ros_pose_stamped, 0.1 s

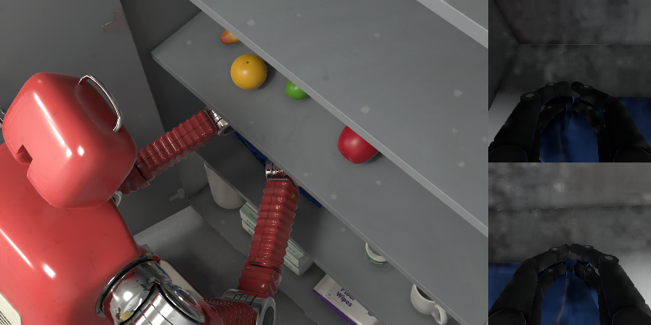R 720 -74 443, 77 0 -63, -1 -100 -1, 0, tips 18 -7 147, 18 8 147, -18 13 148, -18 -13 147. L 719 121 442, 77 -2 -64, -3 -100 -1, 2, tips 18 10 146, 18 -8 147, -18 -13 147, -18 13 147. Camera 30 -637 2071, 27 38 -88, 72 -69 -8
right_pose: {position: {x: 0.7197, y: -0.0744, z: 0.4426}, orientation: {x: -0.904, y: 0.005, z: -0.428, w: 0.001}}
right_gripper: {position: 0.0000}
right_thumb: {thumb_x: 0.0182, thumb_y: -0.0068, thumb_z: 0.1466}
right_index: {index_x: 0.0184, index_y: 0.0082, index_z: 0.1468}
right_middle: {middle_x: -0.0184, middle_y: 0.0134, middle_z: 0.1475}
right_ring: {ring_x: -0.0184, ring_y: -0.0128, ring_z: 0.1474}
left_pose: {position: {x: 0.7185, y: 0.1207, z: 0.4422}, orientation: {x: 0.906, y: -0.017, z: 0.424, w: 0.005}}
left_gripper: {position: 0.0022}
left_thumb: {thumb_x: 0.0184, thumb_y: 0.0098, thumb_z: 0.1465}
left_index: {index_x: 0.0184, index_y: -0.0084, index_z: 0.1467}
left_middle: {middle_x: -0.0184, middle_y: -0.0134, middle_z: 0.1473}
left_ring: {ring_x: -0.0184, ring_y: 0.0134, ring_z: 0.1472}

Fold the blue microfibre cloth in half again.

right_pose: {position: {x: 0.7193, y: -0.0739, z: 0.4389}, orientation: {x: -0.905, y: 0.005, z: -0.426, w: 0.000}}
right_thumb: {thumb_x: 0.0182, thumb_y: -0.0018, thumb_z: 0.1466}
right_index: {index_x: 0.0184, index_y: 0.0032, index_z: 0.1468}
right_middle: {middle_x: -0.0184, middle_y: 0.0114, middle_z: 0.1465}
right_ring: {ring_x: -0.0184, ring_y: -0.0108, ring_z: 0.1464}
left_pose: {position: {x: 0.7180, y: 0.1197, z: 0.4385}, orientation: {x: 0.907, y: -0.016, z: 0.422, w: 0.005}}
left_gripper: {position: 0.0000}
left_thumb: {thumb_x: 0.0184, thumb_y: 0.0048, thumb_z: 0.1464}
left_index: {index_x: 0.0184, index_y: -0.0034, index_z: 0.1467}
left_middle: {middle_x: -0.0184, middle_y: -0.0076, middle_z: 0.1462}
left_ring: {ring_x: -0.0184, ring_y: 0.0064, ring_z: 0.1462}
